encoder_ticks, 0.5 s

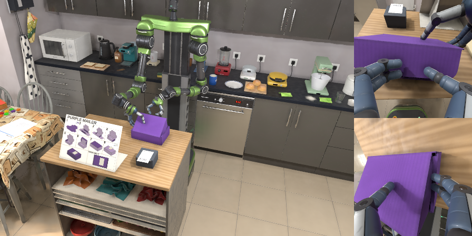R joints 5 15 88 69 -96 101, 562 -94 113, 4 47 -88, -5 -88 -47, 76, tips 0 -48 146, 12 45 147, -12 45 146. L joints -36 -18 124 18 -47 97, 461 -13 143, 79 -5 -62, -7 -100 0, 40, tips 0 29 130, 12 -28 130, -12 -28 130. Torso joints 728. Base. Camera 2192 636 1249, -83 -22 -52, -28 96 4
2104,2213,3053,2829,958,3200,76,0,-48,146,12,45,147,-12,45,146,1640,1846,3458,2252,1516,3152,40,0,29,130,12,-28,130,-12,-28,130,728,0,0,2048

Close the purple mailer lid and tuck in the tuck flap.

2101,2212,3036,2828,967,3187,91,0,-48,145,12,60,146,-12,60,146,1650,1851,3431,2271,1540,3125,40,0,29,130,12,-28,131,-12,-29,131,727,0,0,2048
